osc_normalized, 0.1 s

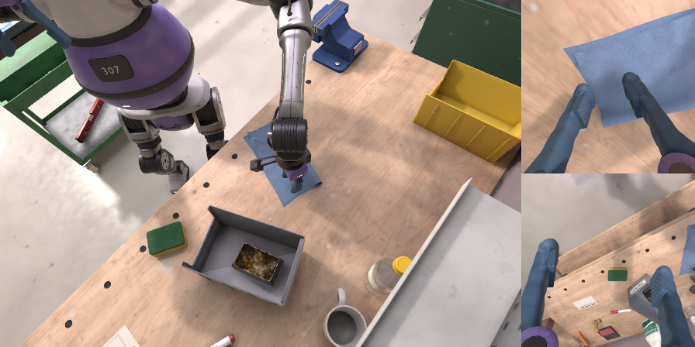R 375 31 421, 0 0 -100, 0 100 0, 100. L 544 497 49, 0 0 -100, -94 -35 0, 33. Camera 896 475 783, -46 -7 -89, 6 99 -11

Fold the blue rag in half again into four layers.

[0.000, 0.000, 0.000, 0.000, 0.000, 0.000, -1.00, 0.002, -0.008, -0.006, 0.000, 0.000, 0.000, 0.35]
